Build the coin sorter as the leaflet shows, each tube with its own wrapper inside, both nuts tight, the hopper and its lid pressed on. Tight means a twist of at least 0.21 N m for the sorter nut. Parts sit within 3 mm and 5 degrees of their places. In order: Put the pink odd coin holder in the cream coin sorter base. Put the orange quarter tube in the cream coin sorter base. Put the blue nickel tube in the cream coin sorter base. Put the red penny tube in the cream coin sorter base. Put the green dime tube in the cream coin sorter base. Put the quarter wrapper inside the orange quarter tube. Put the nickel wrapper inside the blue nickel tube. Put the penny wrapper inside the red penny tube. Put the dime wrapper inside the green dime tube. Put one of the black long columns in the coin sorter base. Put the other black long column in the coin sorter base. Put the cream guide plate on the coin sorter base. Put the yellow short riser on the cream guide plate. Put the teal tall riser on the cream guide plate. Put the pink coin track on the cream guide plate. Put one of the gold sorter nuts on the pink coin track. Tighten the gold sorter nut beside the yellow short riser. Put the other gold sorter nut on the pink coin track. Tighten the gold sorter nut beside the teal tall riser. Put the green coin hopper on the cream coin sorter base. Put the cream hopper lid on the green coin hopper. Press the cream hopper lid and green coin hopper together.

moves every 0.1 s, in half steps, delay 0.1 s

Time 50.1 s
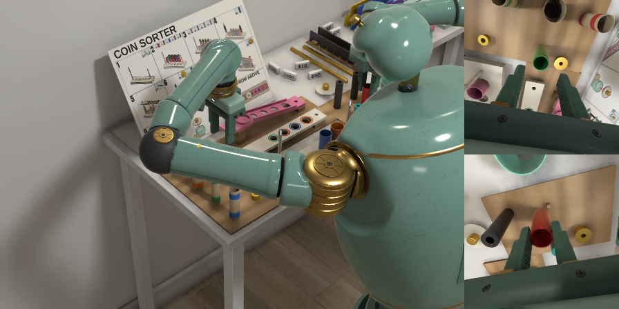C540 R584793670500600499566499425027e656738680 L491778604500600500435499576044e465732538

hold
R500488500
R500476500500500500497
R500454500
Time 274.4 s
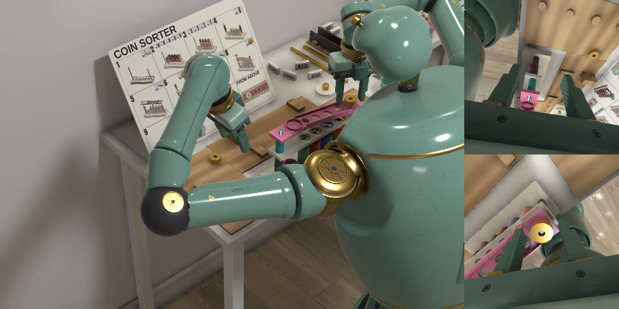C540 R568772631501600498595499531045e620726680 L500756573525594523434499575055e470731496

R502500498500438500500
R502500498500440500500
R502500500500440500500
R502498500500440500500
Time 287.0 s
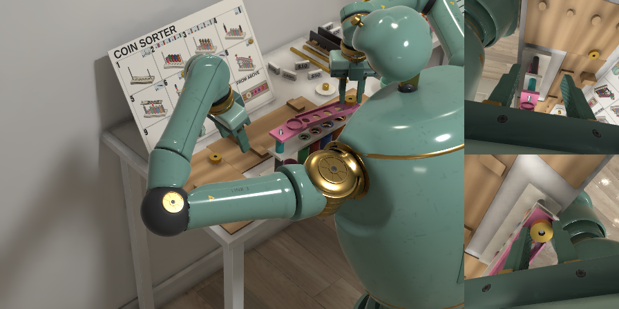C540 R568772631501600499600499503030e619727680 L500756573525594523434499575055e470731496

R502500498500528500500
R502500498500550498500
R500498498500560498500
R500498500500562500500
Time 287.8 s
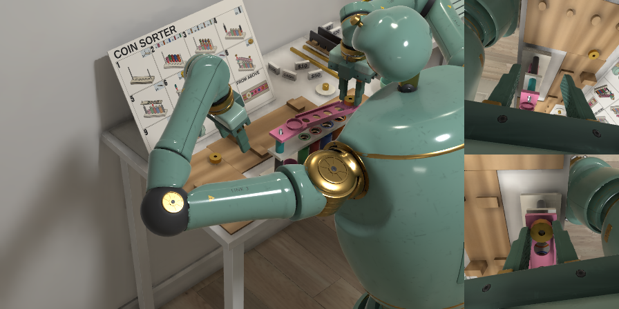C540 R567772631501600498576498435029e618731681 L500756573525594523434499575055e470731496

R502500500500560498500
R502498500500560498500
R502498500500562500497
R500500498502556500500
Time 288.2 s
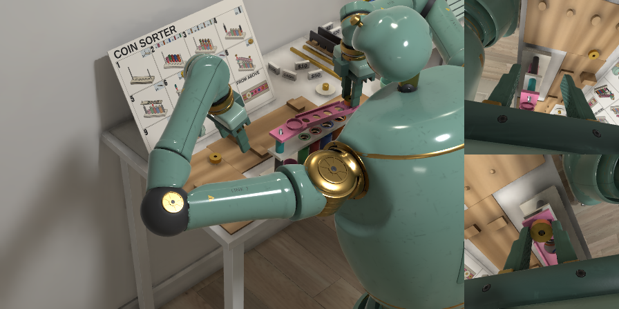C540 R567772631501600498539498408028e617734681 L500756573525594523434499575055e470731496

R500500498500532500500
R500500498500510500497
hold
hold
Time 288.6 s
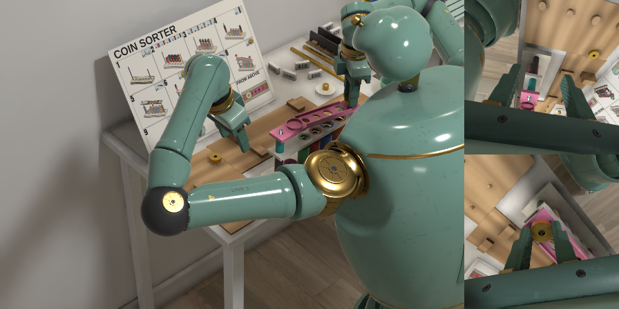C540 R567772631501600498519498402028e616735681 L500756573525594523434499575055e470731496

hold
hold
R500500500500500500518
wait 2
R502498498
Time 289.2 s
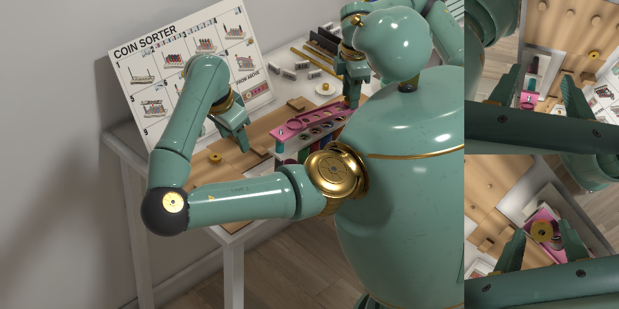C540 R567772631501600498519498402046e616735681 L500756573525594523434499575055e470731496

R502498498
hold
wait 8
R500500500500494500500
R502500500500472500500
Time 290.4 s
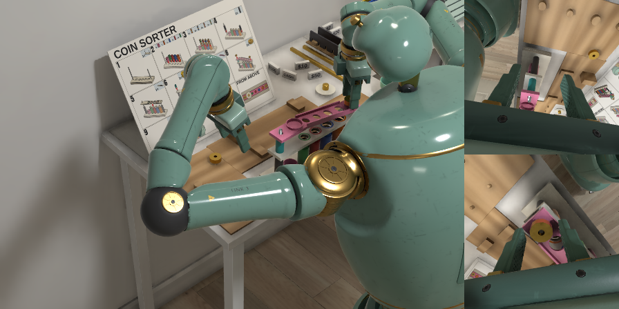C540 R567772631501600498519498402046e616735681 L500756573525594523434499575055e470731496

R502498500500450500500
R500498500500440502500
R500498500498440502500
R502500500498440500500
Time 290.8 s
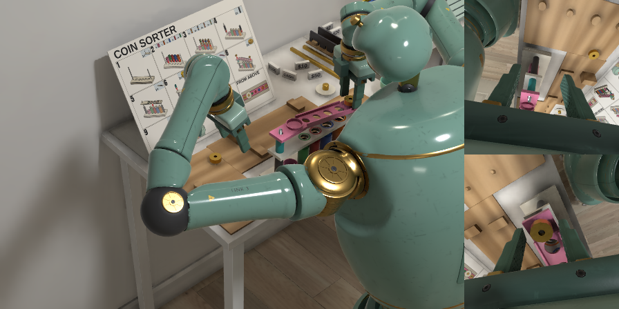C540 R567772631501600499544498410046e617733681 L500756573525594523434499575055e470731496

R502500498500438500500
R500498498500438502500
R500498498500440502500
R500498500500440500500
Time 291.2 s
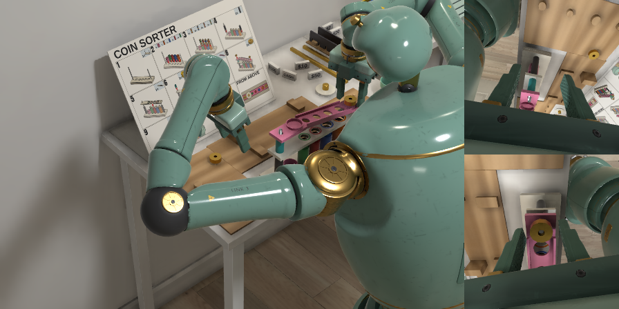C540 R567772631501600498580498440046e618731681 L500756573525594523434499575055e470731496

R500500500500440500500
R502500500498440500500
R502498500498440502500
R502500498500440502500
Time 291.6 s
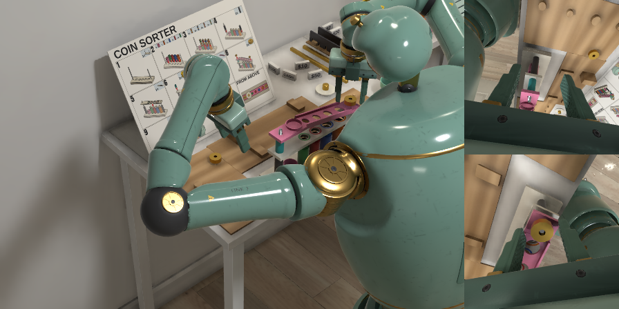C540 R567772631502600498599498487046e619728681 L500756573525594523434499575055e470731496

R502500498500440500500
R500498500500438500500
R500500500500438500500
R502500498498440500500
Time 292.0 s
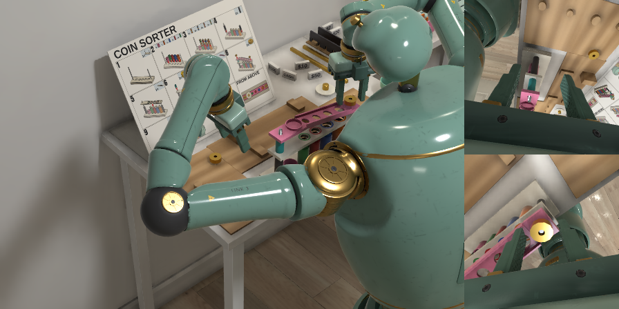C540 R568772631502600499596499528045e620726680 L500756573525594523434499575055e470731496

R502500498498440500500
R500498498500440502500
R500498500500440502500
R502500500498440500500
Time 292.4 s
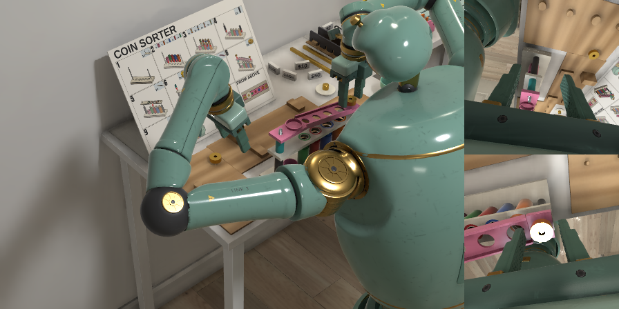C540 R568772631502600499569500572046e620724680 L500756573525594523434499575055e470731496

R502498500498440500500
R500498498500438502500
R500500498500438502500
R502500500500440500500
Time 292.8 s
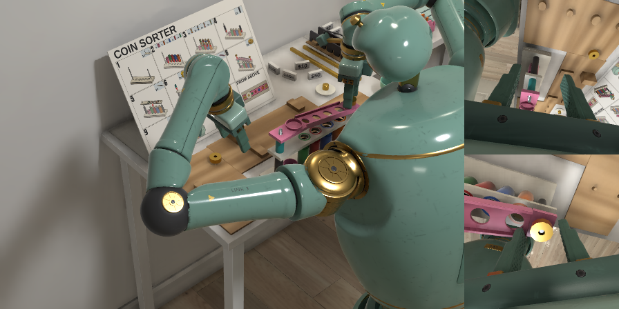C540 R568771632502600499535500594046e621722680 L500756573525594523434499575055e470731496

R502498502500440500500
R500498500498446500500
R500498498498468500500
hold
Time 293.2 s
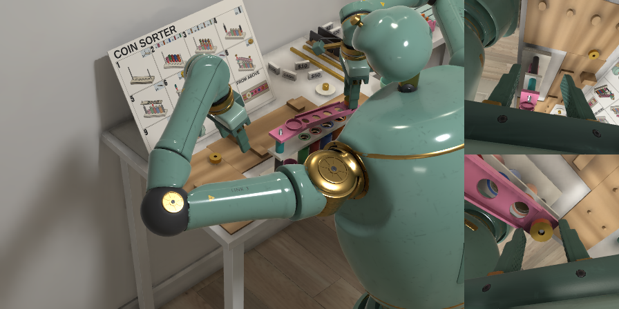C540 R568772632502600500490501599046e622720679 L500756573525594523434499575055e470731496

R502500500
hold
hold
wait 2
R500500500500500500497
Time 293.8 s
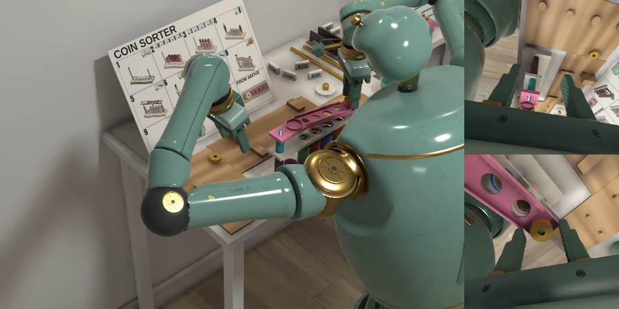C540 R568772632502600499481501598046e622720679 L500756573525594523434499575055e470731496

hold
R500498498500500500497
R502498498
R502498500500500500497
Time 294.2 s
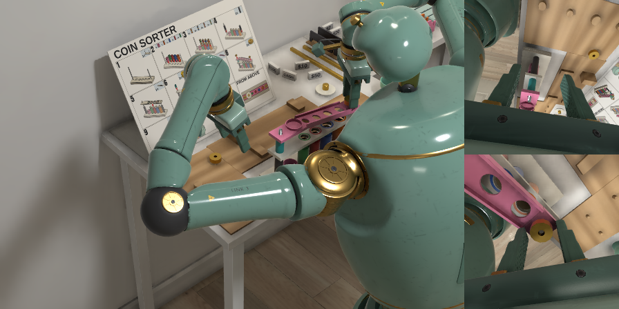C540 R567772632502600499481501598040e622720679 L500756573525594523434499575055e470731496

hold
R500500500500500500497
hold
R502500498500500500497
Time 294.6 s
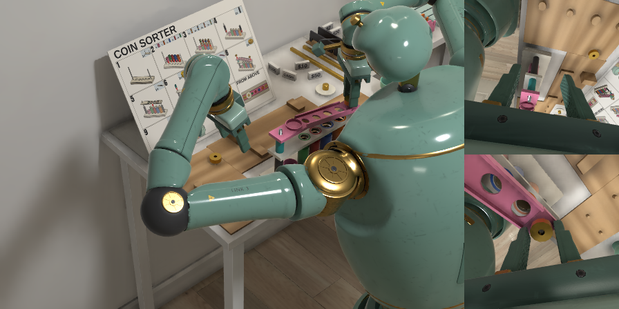C540 R568772632502600499481501598034e622720679 L500756573525594523434499575055e470731496

hold
R500498500500500502497
R500498500
R500498500500500500497
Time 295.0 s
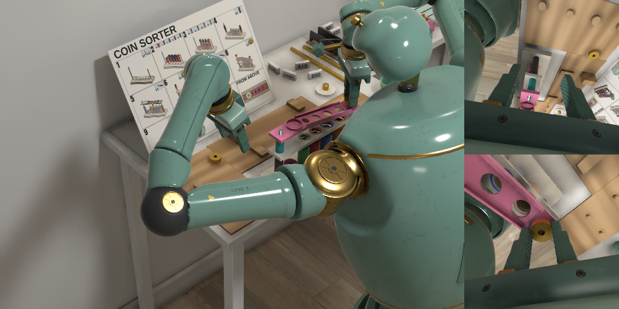C540 R568772632502600499481501598028e622720679 L500756573525594523434499575055e470731496

hold
hold
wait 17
R500498498502508500500
R502498498502536500500
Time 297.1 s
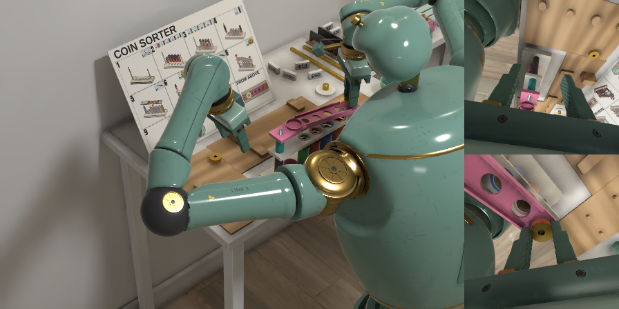C540 R568772632502600499481501598028e622720679 L500756573525594523434499575055e470731496

R502498498500564500500
R502498498500576500500
R502498500502578500500
R502498500502580498500
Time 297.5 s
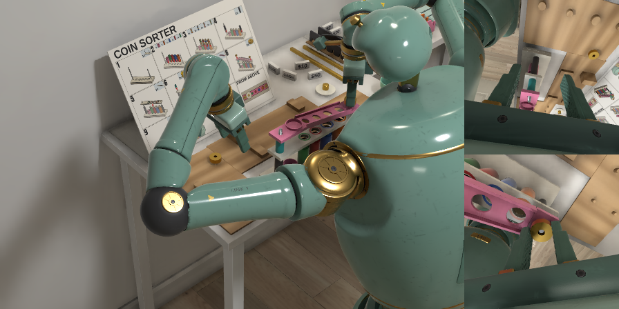C540 R568772632501600499521501598028e621722680 L500756573525594523434499575055e470731496

R502498500500580498500
R502498498500578500500
R502498500502578500500
R502498500502578498500
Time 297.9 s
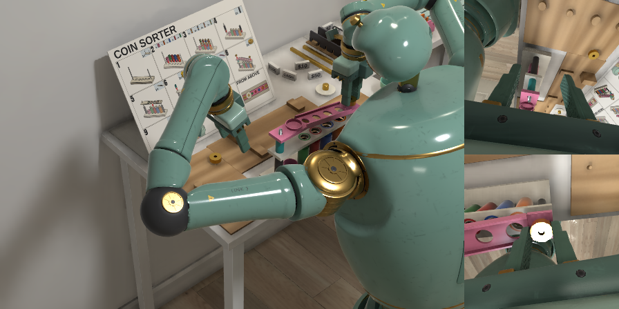C540 R568772631501600499573500569028e621724680 L500756573525594523434499575055e470731496

R502498500500578498500
R502498500500578498500
R502498500502580498500
R502498500502580498500
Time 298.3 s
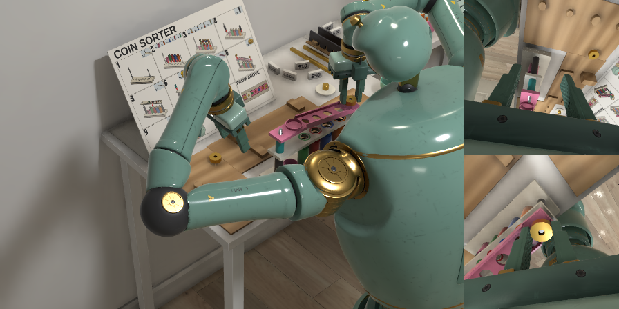C540 R568772631501600498597499523028e620727681 L500756573525594523434499575055e470731496

R502498500502578500500
R502498500502578500500
R502498500500578498500
R502498500500578498500
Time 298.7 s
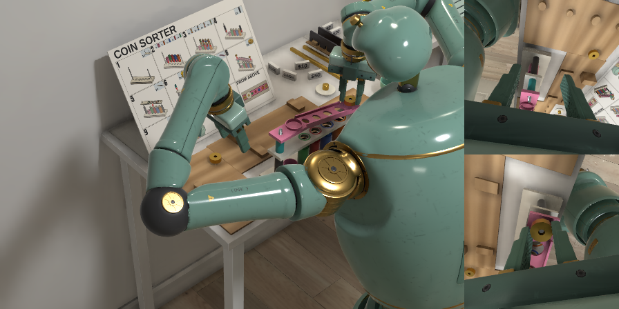C540 R567772631501600499590499457028e619730681 L500756573525594523434499575055e470731496

R502498500500578498500
R502498500502578498500
R502498500502578498500
R502498498500570500500
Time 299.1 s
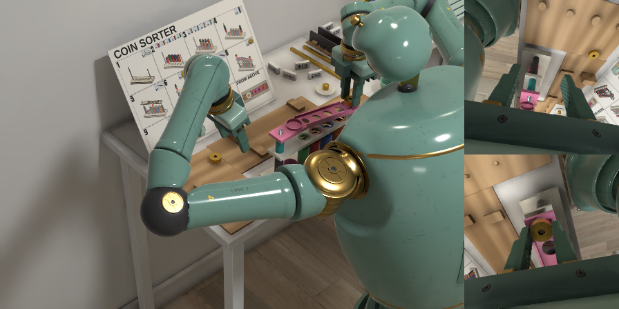C540 R567772631501600498557498418028e617733681 L500756573525594523434499575055e470731496

R502498498500542500500
hold
R502498500500502500500
hold
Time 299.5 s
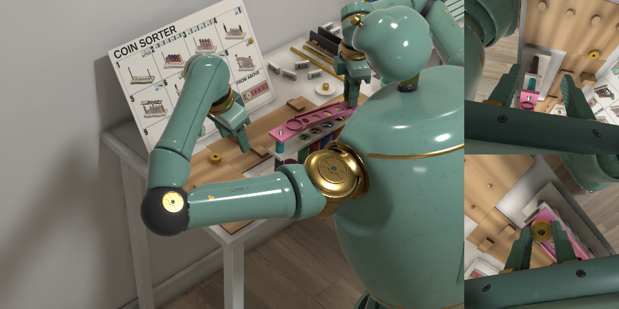C540 R567772631500600499519499402028e616735681 L500756573525594523434499575055e470731496

R502498500500500500518
hold
hold
R500500498
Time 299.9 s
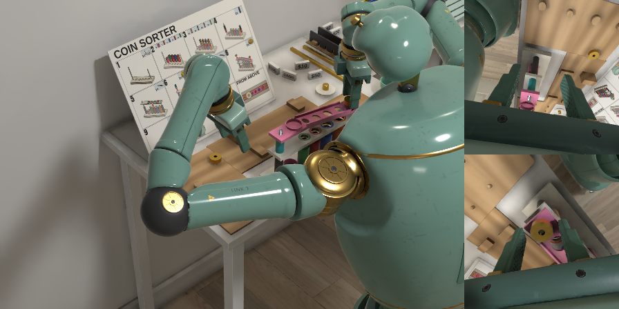C540 R567771631500600499519499402046e616735681 L500756573525594523434499575055e470731496

hold
hold
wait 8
R502498500500494500500
R502498500500472500500
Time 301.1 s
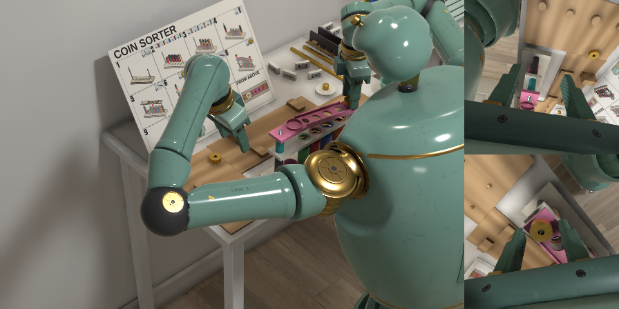C540 R567772631500600499519499402046e616735681 L500756573525594523434499575055e470731496

R500500500500450500500
R500500500500440502500
R502498500498438502500
R502498500498438500500
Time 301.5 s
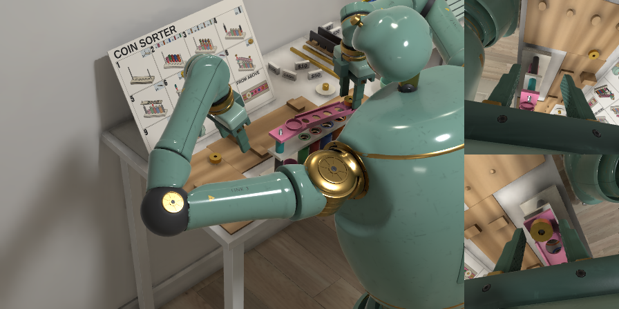C540 R567772631500600499549499413046e617733681 L500756573525594523434499575055e470731496

R500498500500440500500
R500500500500440502500
R500500498500440502500
R502498498500440500500
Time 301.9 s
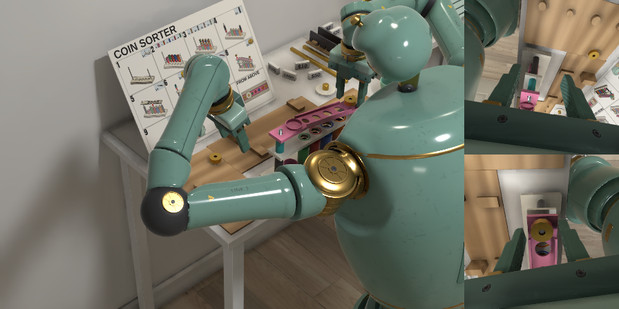C540 R567772631501600498583498445046e619731681 L500756573525594523434499575055e470731496

R500498500500440500500
R502498500498440500500
R502498500498440502500
R500500500500440502500
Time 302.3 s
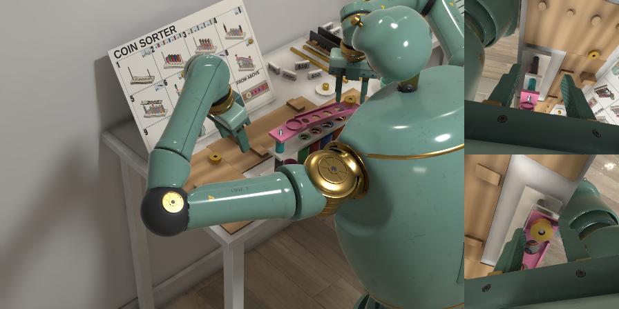C540 R568771631501600498599498488046e619728681 L500756573525594523434499575055e470731496

R500500500500440500500
R500498498500440500500
R502500498500438500500
R502500498498438502500
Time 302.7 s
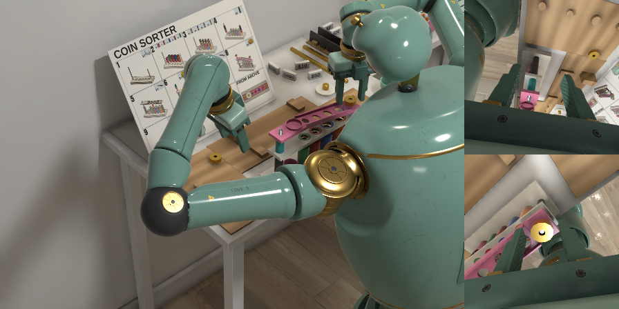C540 R568772631502600498594499533046e620726680 L500756573525594523434499575055e470731496

R502500498498440502500
R502498500500440500500
R500498500500440500500
R500498500498440502500
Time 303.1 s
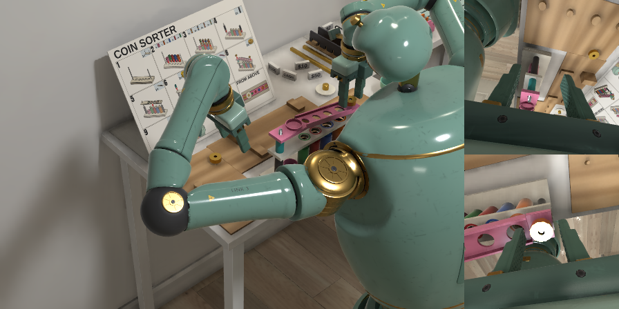C540 R568772631502600498569500572046e621724680 L500756573525594523434499575055e470731496

R500500500498438502500
R502500500500438500500
R502498498500440500500
R500498498500440500500
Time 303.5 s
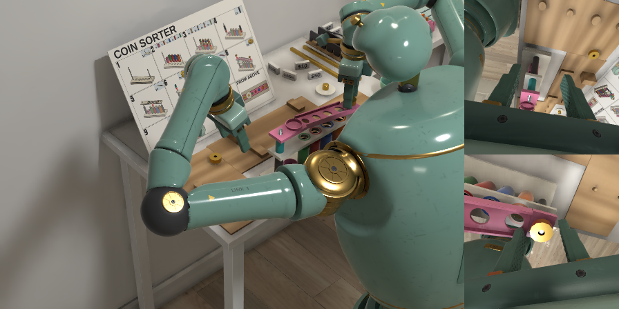C540 R568772632502600499529501596046e621722680 L500756573525594523434499575055e470731496

R500500500500440502500
R500500500498446502500
R502498500498468500500
R502498500500490500500
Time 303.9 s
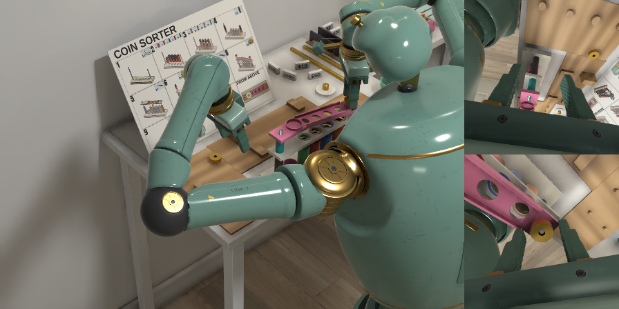C540 R567772632502600499485501599046e621721679 L500756573525594523434499575055e470731496

hold
hold
hold
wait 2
R500500498500500500497
